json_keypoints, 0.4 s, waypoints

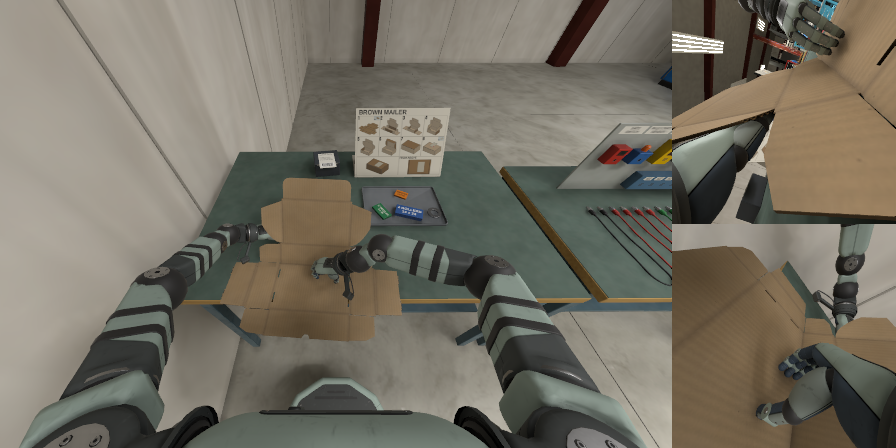R 466 34 875, 7 -1 -100, 32 95 1, 50, tips 12 7 105, 17 69 105, 3 69 105, -10 75 102. L 633 189 884, 41 -40 -82, -12 87 -48, 24, tips 47 -87 62, 22 -118 84, 4 -129 86, -15 -122 82. Base. Head 0 50. Camera 129 1 1557, 64 0 -77, 0 -100 0
{"right": {"points": [457.2, 35.6, 994.7, 454.5, 0.8, 874.7, 477.0, 66.7, 875.3], "thumb": [11.7, 7.0, 104.6], "index": [17.0, 69.0, 105.2], "middle": [3.3, 69.4, 104.9], "ring": [-10.4, 75.4, 102.1]}, "left": {"points": [584.0, 236.6, 982.4, 630.1, 208.3, 873.0, 635.4, 170.0, 894.0], "thumb": [47.4, -87.0, 62.2], "index": [22.3, -118.2, 84.4], "middle": [3.6, -129.0, 85.5], "ring": [-14.7, -121.6, 81.9]}, "base": [0.0, 0.0, 0.000], "head": [0.002, 0.873]}

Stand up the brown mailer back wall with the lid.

{"right": {"points": [455.0, 34.2, 982.1, 451.4, -2.0, 862.2, 474.4, 66.5, 862.6], "thumb": [12.7, 7.4, 104.3], "index": [17.9, 72.7, 105.0], "middle": [3.3, 73.8, 104.7], "ring": [-10.5, 75.3, 102.1]}, "left": {"points": [565.5, 226.6, 1005.4, 626.1, 186.0, 907.6, 618.3, 148.1, 928.3], "thumb": [47.6, -86.9, 61.9], "index": [22.2, -120.0, 81.7], "middle": [3.6, -129.0, 85.6], "ring": [-14.5, -121.3, 81.8]}, "head": [0.000, 0.872]}
